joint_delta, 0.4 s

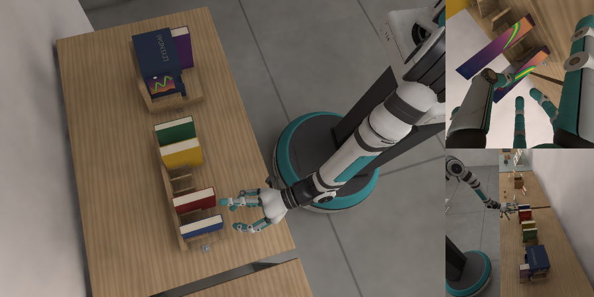R joints -42 63 100 39 -51 -102, 652 365 134, 90 14 -42, -15 99 0, 39, tips 0 -27 146, 113 -37 129, 17 22 146, -16 22 147, -113 -37 129. Torso joints 880. Base. Camera 724 473 1039, -6 -34 -94, -99 14 2

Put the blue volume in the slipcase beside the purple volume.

R535534400493559458499t500500500i499500501m500499500r501499500l500500500 B500500500
